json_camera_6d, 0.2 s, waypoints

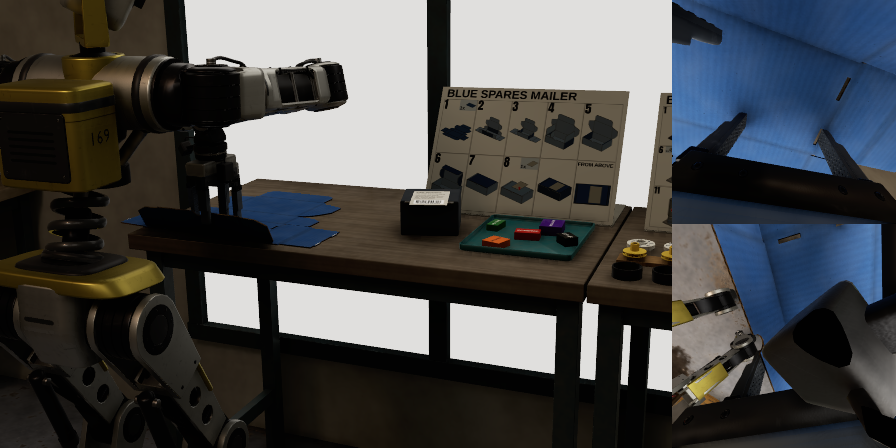R -253 -19 1935, 3 96 27, 50 -25 83, 51. L -268 -20 2075, 5 95 30, -91 -8 41, 99. Base. Camera 541, -3 -96 -27
{"right": {"position": [-0.253, -0.019, 1.935], "rotation": [-0.865, -0.106, 0.490, 0.500, -0.251, 0.829], "gripper": 0.051}, "left": {"position": [-0.268, -0.020, 2.075], "rotation": [-0.418, 0.291, -0.860, -0.907, -0.084, 0.412], "gripper": 0.099}, "base": [0.000, 0.000, 0.000]}

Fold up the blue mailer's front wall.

{"right": {"position": [-0.251, -0.009, 1.942], "rotation": [-0.865, -0.104, 0.491, 0.500, -0.246, 0.830], "gripper": 0.050}, "left": {"position": [-0.270, -0.014, 2.075], "rotation": [-0.428, 0.241, -0.871, -0.903, -0.092, 0.419], "gripper": 0.100}, "base": [0.000, 0.000, 0.000]}
